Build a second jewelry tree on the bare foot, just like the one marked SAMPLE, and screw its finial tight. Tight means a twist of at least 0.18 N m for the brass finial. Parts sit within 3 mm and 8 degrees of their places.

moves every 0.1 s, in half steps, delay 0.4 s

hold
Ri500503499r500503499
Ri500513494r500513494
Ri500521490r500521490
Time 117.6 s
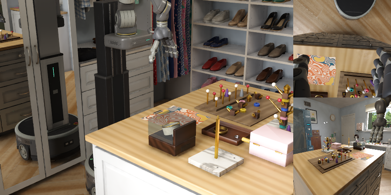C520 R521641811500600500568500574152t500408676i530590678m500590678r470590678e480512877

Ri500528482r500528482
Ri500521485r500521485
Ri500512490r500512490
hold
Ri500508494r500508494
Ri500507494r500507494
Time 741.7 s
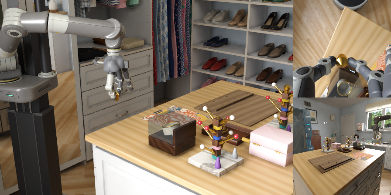C520 R467647674500600500530500595025t500475676i530608670m500523678r470601674e369566661

B571505568
B570505567
B568505565
B565505562
B563505559
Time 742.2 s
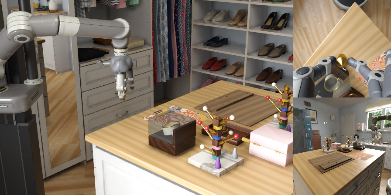C520 R474647674500600500501500600025t500475676i530608670m500523678r470601674e383566636

B561504556
B558504553
B555504551
B551503547
B547503542
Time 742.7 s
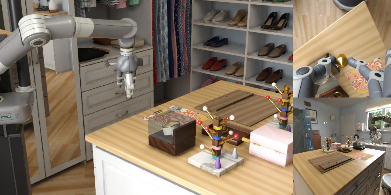C520 R481647676500600500477500597025t500475676i530608670m500523678r470601674e402566617

R500498498 B543502538
B540502534
B535502530
B531501525
B527501520
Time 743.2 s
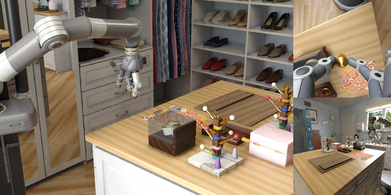C520 R484647679500600500460500592025t500475676i530608670m500523678r470601674e419566606

R500500498 B522501517
R500500498 B517501512
B512501508
B507500505
B503500503
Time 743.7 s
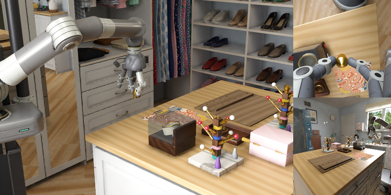C520 R487647681500600500450500587025t500475676i530608670m500523678r470601674e430566601

B505500505
B513501511
B523501517
B533501518
B541501522
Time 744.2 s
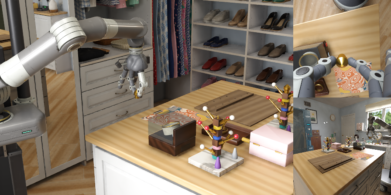C520 R488647680500600500449500586025t500475676i530608670m500523678r470601674e433566599

R500498498 B548501528
B555501532
B560501537
B563502541
B566502544
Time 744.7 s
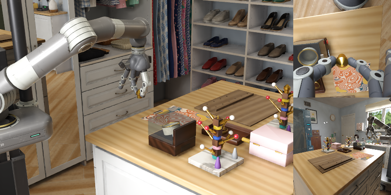C520 R493647679500600500439500579025t500475676i530608670m500523678r470601674e446566593

B567502545
R500500500 B567502546
B565502545
B562502543
B557501540
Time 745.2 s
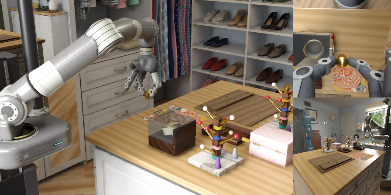C520 R502647675500600500427500569025t500475676i530608670m500523678r470601674e471566582

B551501536
B544501533
B537501527
R498498500 B528500520
R500498498 B518500513
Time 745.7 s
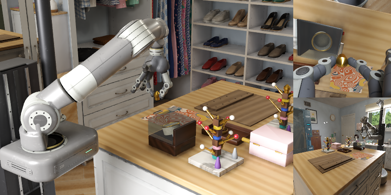C520 R512647673500600500417500556025t500475676i530608670m500523678r470601674e495566576

R500498498 B508500507
hold
hold
R508488490500498500500 B500500500
R520476480500494500500
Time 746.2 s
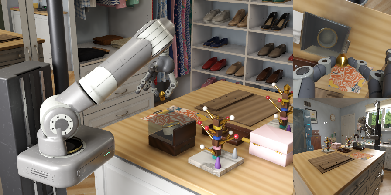C520 R516647672500600500414500551025t500475676i530608670m500523678r470601674e505566575

R536466462500488500500
R548462446500484500500
R560464434500482500500e504484444
R570470426500478500500e506490442
R574476424500476500500e504492446
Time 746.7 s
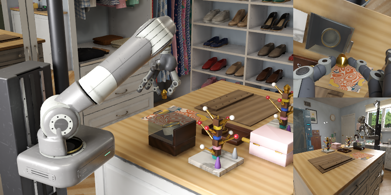C520 R522641667500600500411500545025t500475676i530608670m500523678r470601674e505564571

R572480424498478500500e504494450
R572488424498478500500
R574496424500476500500
R574502422500476500500
R572508422498478500500
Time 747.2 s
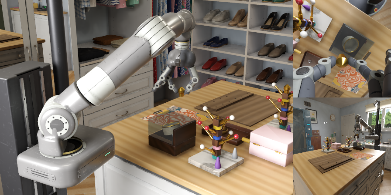C520 R539635649500600500404500527025t500475676i530608670m500523678r470601674e506561555

R570516426498480500500e512518462
R566522432500480498500
R552526446500484498500
R534526462500490500500
R518522482
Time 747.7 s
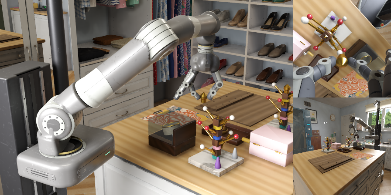C520 R561637626500600500400500503025t500475676i530608670m500523678r470601674e509562543

R508520494
R500512500498500498500
hold
hold
hold
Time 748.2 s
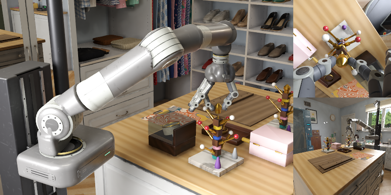C520 R569643619499600501400499496025t500475676i530608670m500523678r470601674e511566538

R500500498
R500502498
R500506498
R500508498
R500506500
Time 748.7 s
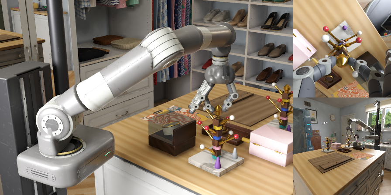C520 R568643619500600500400500496025t500475676i530608670m500523678r470601674e511566539

R500506500
R498506500
R498504500
R500502500
hold
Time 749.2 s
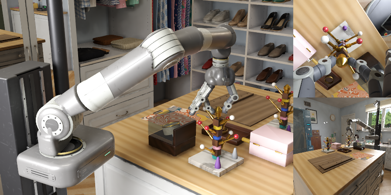C520 R569645619500600500400500496025t500475676i530608670m500523678r470601674e511567538

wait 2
R500500500t500511496m500482493r500507496
R500504500502498500500t500512496m500480493
R500506500
R502504500500502500500t500512496
R502504500500520500500e504506502
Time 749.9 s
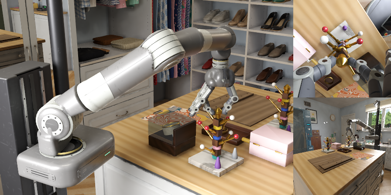C520 R569646619500600500400500496025t500475676i530608670m500523678r470601674e512567538

R502502500500540500500
R502502500500564500500
R500504500500584500500
R500504500500594500500e484472518
R500504500500600500500e466450540
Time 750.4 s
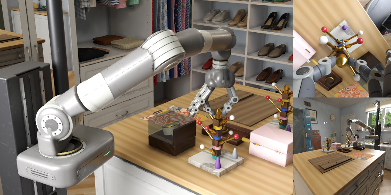C520 R569647619500600501400500506024t500475675i530608670m500522678r470607671e512568538

R500504500498604500500e454440556
R500504500500606500500e450442564
R502504500500606500500e454454560
R502502498500604500500
R502502498500602500500
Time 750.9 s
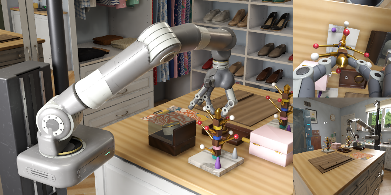C520 R569647619500600500438500578024t500475675i530608670m500522678r470607671e505558546

R500504498500602500500
R500504498500602500500
R500504498500602500500
R500504498500602500500
R500504500500600500500
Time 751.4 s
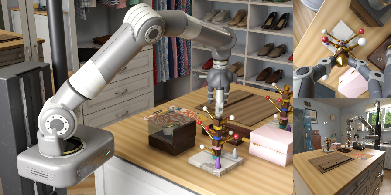C520 R569647619500600500532500595024t500475675i530608670m500522678r470607671e497551556

R500504500500600500500
R500504498500602502500
R500504498500602502500
R500504500498602500500
R500504500498602500500
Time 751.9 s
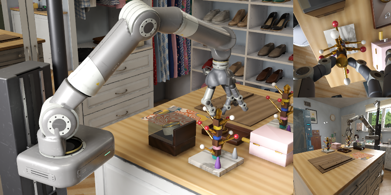C520 R569647619500600500597500526024t500475675i530608670m500522678r470607671e494549562

R500504500500602500500
R500504500500602500500
R500504500500602500500
R500504500500602500500
R500504500500602500500
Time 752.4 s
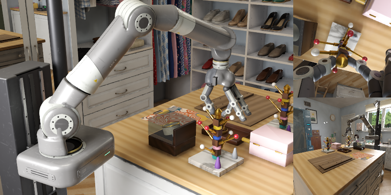C520 R569647619500600500569500427024t500475675i530608670m500522678r470607671e490547567

R500504500500600500500
R500504500500596500500
R500504500500590500500
R500504500500568500500
R500504500500546500500
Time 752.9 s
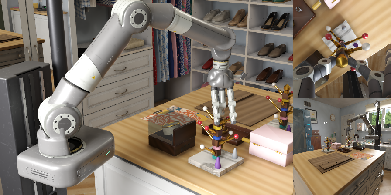C520 R569647619500600500478500402024t500475675i530608670m500522678r470607671e487547573

R502504500500524500500
hold
hold
Rt500509497m500485495r500501499
Rt500503499m500495499r500501500
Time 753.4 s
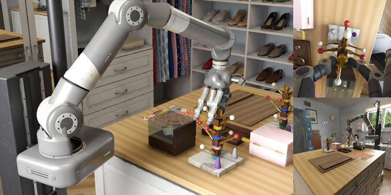C520 R569647619500600500430500429024t500475675i530608670m500522678r470607671e485547576

Rt500499500m500501500
Rt500498500m500502500r500501499
R500504500t500496500m500503500
Rt500496500m500503500r500499501
Rr500498502
Ri500504497m500503500r500504497
R500498500500496500500i500509493r500510493
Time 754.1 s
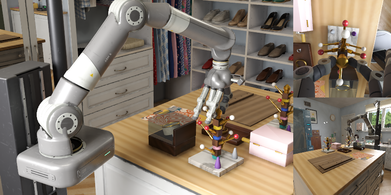C520 R569648619500600500429500430029t500473675i530608670m500525678r470606671e485547576

R500498500500482500500r500514489
R500500498500462500500i500511492r500511491
R500500498500440500500i500509492r500506495
R500500500500420500500i500508494r500510491e514502478
R500500500500408500500r500510491
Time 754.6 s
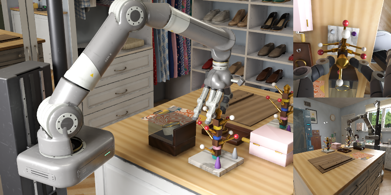C520 R569648619500600500431500427035t500470675i530613667m500529678r470612668e485547576

R500500498500402500500
R498500500500400502500r500505496
R498500500500400502500r500505496
R500500500502398500500r500505496
R500500500502398500500r500502498
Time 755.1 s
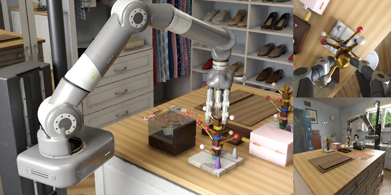C520 R569648619500600500505500400036t500470675i530624657m500529678r470620661e488547571

R500498498500398500500
R500498500500400500500
R500500500500400500500
R498500498500398500500
R498500498500398500500
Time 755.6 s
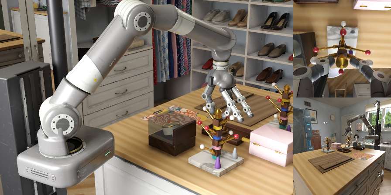C520 R569648619500600500580500440036t500470675i530624657m500529678r470625657e491548566

R500500500500398500500
R500500500500400500500
R500500500500400500500
R500498498500398500500
R500498500500398500500e516510478
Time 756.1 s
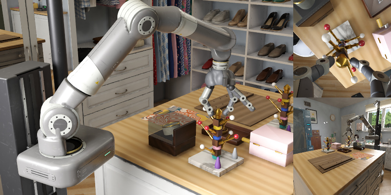C520 R569648619500600500590500543036t500470675i530624657m500529678r470625657e494549561

R500500500500400500500
R500500498500400500500
R500500498500398500500
R500500500500398500500
R500500500500400500500
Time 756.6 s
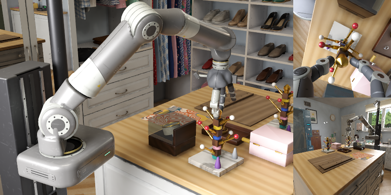C520 R569647619500600500524500597036t500470675i530624657m500529678r470625657e498551555

R500500500500400500500
R500498500500406500500
R500500500500416500500
R500500500500434500500
R500500500500456500500
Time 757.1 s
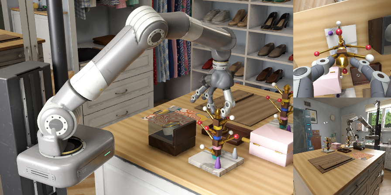C520 R569648619500600501432500574036t500470675i530624657m500529678r470625657e501554551

R500498500500480500500
hold
R500500500500500500500
Rt500503501m500495500
Rt500504501m500494500
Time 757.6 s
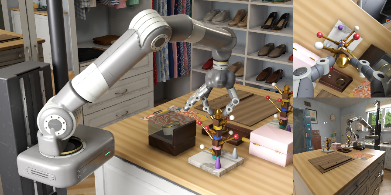C520 R569647619500600501402500520036t500470675i530624657m500529678r470625657e503555549

Rt500504500
Rt500506500m500494500
Rt500506500m500500499
Rt500501500m500498499
Rt500505498i500498502m500490497r500497502
Rt500508496i500493506m500482494r500493506
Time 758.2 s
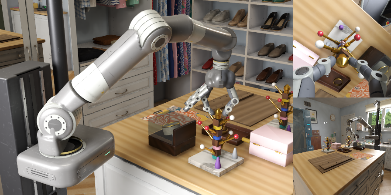C520 R569647619500600501402500519027t500475677i530624657m500525679r470625657e503555549

R498500500500504500500t500512495m500478492r500493506
R500500500500518500500i500492506r500492506
R500498500500538500500t500512496i500492506r500492506e498498500
R500498500500560500500i500492506r500492506
R500500500500578500500i500492505r500492505
R500498500498590498500i500492505r500492505
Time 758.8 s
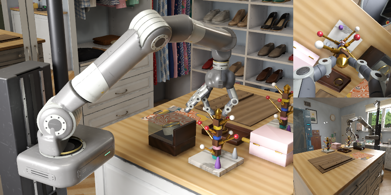C520 R569648619500600500404499529024t500475675i530616664m500523678r470616664e502555549

R500498500498596500500i500492505r500492505
R500500500500600500500i500492505r500492505
R500500500500600500500i500492504r500492505
R500498500500600500500
R500500500500602500500
